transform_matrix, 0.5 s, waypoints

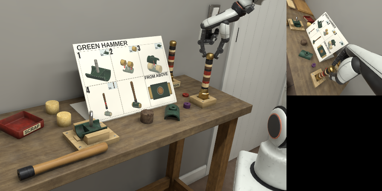R 371 -379 230, 0 0 -100, 100 3 0, 14, tips 19 40 177, 24 88 178, 9 63 99, -14 58 89, -30 57 80. Base. Camera 242 878 561, 28 -87 -41, -94 -34 7
matrix: -0.033 0.999 0.001 0.371 0.999 0.033 -0.002 -0.379 -0.002 0.001 -1.000 0.230; gripper: 0.014; thumb: 0.019 0.040 0.177; index: 0.024 0.088 0.178; middle: 0.009 0.063 0.099; ring: -0.014 0.058 0.089; little: -0.030 0.057 0.080
base: 0.000 0.000 0.000

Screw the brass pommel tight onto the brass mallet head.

matrix: -0.032 0.999 0.001 0.371 0.999 0.032 -0.002 -0.379 -0.002 0.001 -1.000 0.230; gripper: 0.019; thumb: 0.010 0.038 0.177; index: 0.033 0.090 0.178; little: -0.030 0.058 0.079
base: 0.000 0.000 0.001
